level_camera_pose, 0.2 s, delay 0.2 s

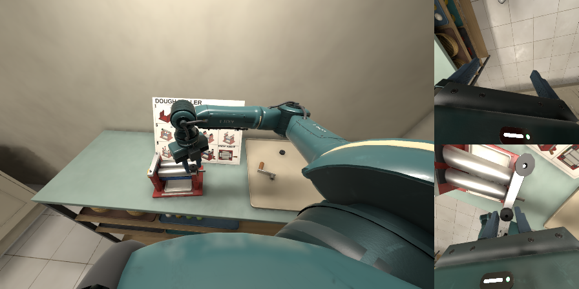R -85 405 317, 0 100 0, 83 0 56, 34. L -486 308 -89, 0 100 0, -48 0 -88, 110. Base. Head -31 43. Camera 561, 0 69 73, 100 0 0
R479601329500600500583500556034 L379577228500600500452500412110 B500500500 E500500

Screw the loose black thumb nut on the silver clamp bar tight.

R479601329501600499508500600034
